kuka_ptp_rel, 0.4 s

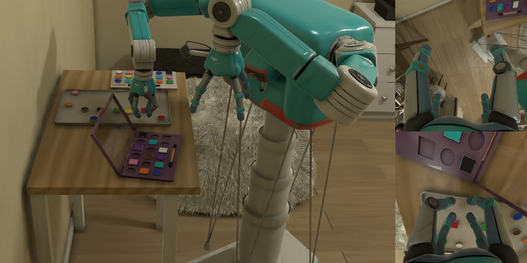R joints 54 66 -68 124 72 -81 132, 356 -269 55, 0 0 -100, 46 -89 0, 33, tips 0 -23 123, 23 0 123, 0 23 123, -23 0 123. L joints 86 59 -46 101 -76 115 -26, 432 243 359, 0 0 -100, 0 -100 0, 126, tips 0 73 123, 73 0 123, 0 -73 123, -73 0 123. Torso joints 455. Base. Camera 1069 1075 911, -49 -70 -52, -84 54 6

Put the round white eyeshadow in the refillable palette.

R: PTP_REL {A1 -8.11, A2 17.58, A3 1.69, A4 4.55, A5 1.99, A6 9.71, A7 -2.20}
L: PTP_REL {A1 0.05, A2 0.00, A3 0.01, A4 -0.09, A5 0.02, A6 0.05, A7 -0.06}
